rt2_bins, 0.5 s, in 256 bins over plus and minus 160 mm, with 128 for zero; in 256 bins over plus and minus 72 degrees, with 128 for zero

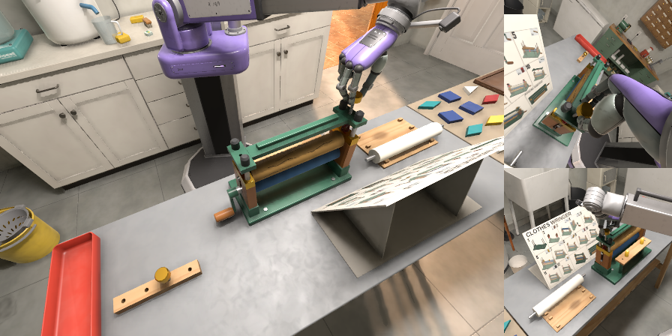R 522 473 275, 0 0 -100, 43 -90 0, 24, tips 15 27 121, 24 66 123, 6 66 122, -9 31 76, -17 31 67. Base. Camera 991 240 586, -65 -4 -76, 2 100 -7

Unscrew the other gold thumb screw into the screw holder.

0 128 128 128 128 128 129 232 126 123 132 128 130 129 128 129 130 128 127 123 129 127 123 128 128 128
